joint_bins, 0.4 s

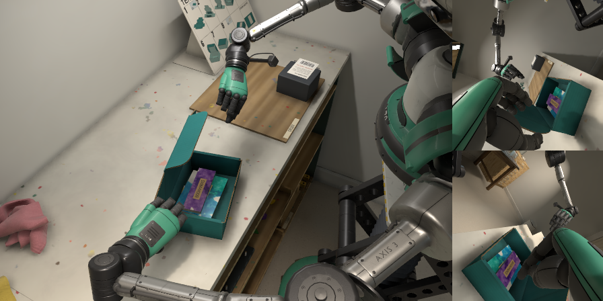R joints 93 59 -112 93 -25 53 67, 457 -149 176, 18 39 -91, -30 90 32, 0, tips 9 57 118, 20 35 117, 6 46 63, -10 43 56, -22 42 51. L joints 67 51 -73 58 146 -88 -131, 511 239 186, 22 -58 -78, 52 75 -41, 44, tips 15 -18 125, 21 -76 125, 5 -77 125, -12 -77 121, -28 -79 109. Torso joints 329. Base. Camera 297 708 906, 14 -70 -70, -98 -22 2

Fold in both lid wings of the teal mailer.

98 98 155 21 163 222 53 0 128 128 128 128 128 128 128 128 128 128 128 128 128 128 128 128 129 128 129 128 128 128 118 128 128 128 128 128 128 128 128 128 128 128 128 128 128 128 128 128 128 128
